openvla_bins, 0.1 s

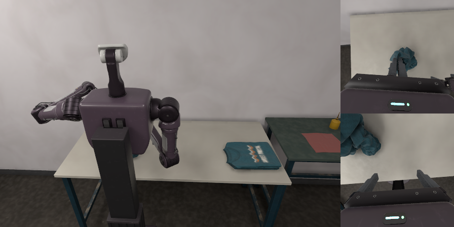R -177 198 1528, 3 87 50, 100 1 -7, 110. L -428 2 1558, 15 50 85, 97 10 -23, 4. Base. Camera 1123, -3 -87 -50

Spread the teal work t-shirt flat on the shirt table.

128 128 128 128 128 128 255 131 113 122 135 131 127 1 128 128 128
